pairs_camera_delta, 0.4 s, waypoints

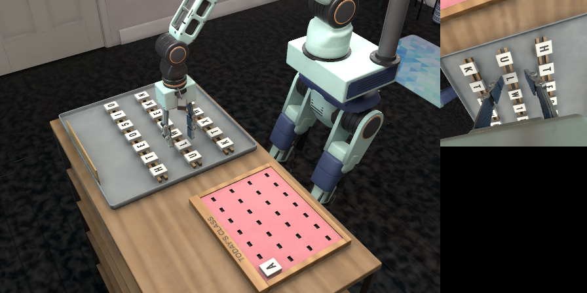R -116 -32 1370, 2 76 65, -85 35 -38, 58. Base. Camera 957, -1 -75 -66

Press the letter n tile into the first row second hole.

position x=-71 y=-86 z=+101 rotation rx=+0.2 ry=+0.0 rz=+0.1 | base forward=+0 left=+0 turn_left=+0.0
